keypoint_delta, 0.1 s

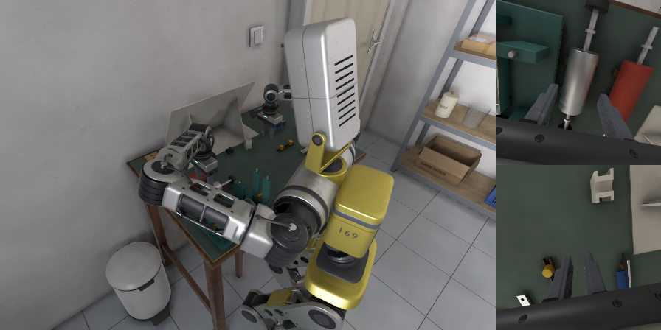R 108 736 1072, 1 100 -1, -66 1 75, 17. L -140 709 735, 0 100 0, -66 0 75, 58. Base. Camera 805, 1 65 76, 100 -2 0

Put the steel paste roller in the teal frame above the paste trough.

R517498559499500502499500501 L500500499499501500499501500 B500500500
